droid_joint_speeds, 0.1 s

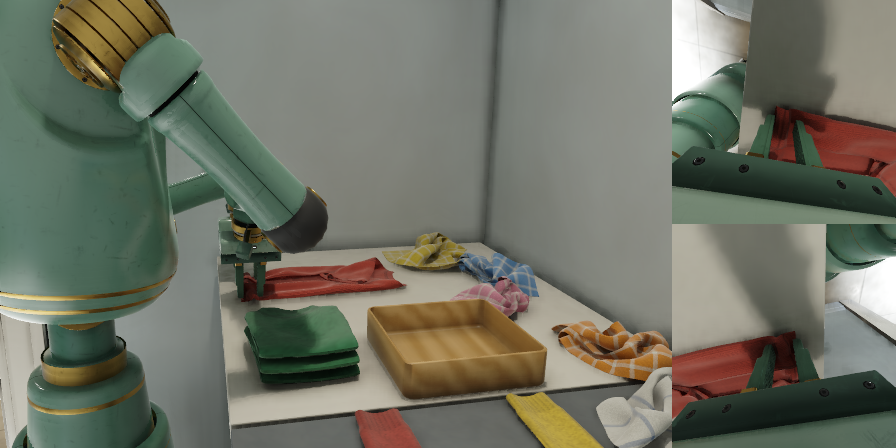R joints 47 5 -86 94 69 -95 38, 309 92 818, 4 21 -98, -97 23 1, 26. L joints 5 13 -17 113 70 -138 -28, 338 191 817, -1 -7 -100, 97 -23 0, 27. Torso joints 385. Base. Camera -53 -976 1222, 44 86 -24, 89 -46 1

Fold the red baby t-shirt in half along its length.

[-0.01, -0.01, 0.01, -0.06, -0.01, 0.04, -0.06, 0.81, 0.03, -0.01, 0.00, -0.04, 0.00, 0.00, 0.00, 0.80, 0.000, 0.000, 0.000, 0.00]
